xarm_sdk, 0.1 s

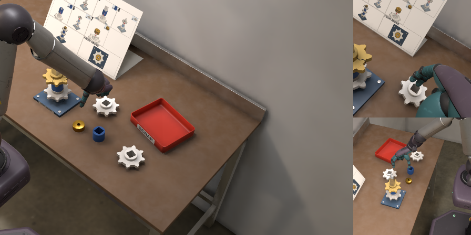R 499 -21 136, -6 27 -96, 99 15 -3, 83, tips 15 -2 124, 24 96 125, 7 96 126, -10 40 66, -22 39 60. Camera -409 -765 1320, 63 28 -73, 54 -83 15
arm.set_servo_cartesian([499.3, -21.0, 135.9, -178.5, -16.0, 98.0])
arm.set_gripper_position(732)
arm.move_thumb(15.0, -1.9, 124.4)
arm.move_index(24.2, 95.8, 125.3)
arm.move_middle(6.7, 95.6, 125.6)
arm.move_ring(-9.8, 40.3, 66.0)
arm.move_little(-21.5, 38.8, 59.8)

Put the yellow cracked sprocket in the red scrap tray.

arm.set_servo_cartesian([518.4, 21.5, 159.0, -178.9, -24.5, 104.1])
arm.set_gripper_position(808)
arm.move_thumb(15.0, -6.9, 124.4)
arm.move_index(24.2, 100.9, 125.3)
arm.move_middle(6.7, 100.6, 125.6)
arm.move_ring(-9.8, 40.4, 65.7)
arm.move_little(-21.3, 38.7, 59.9)
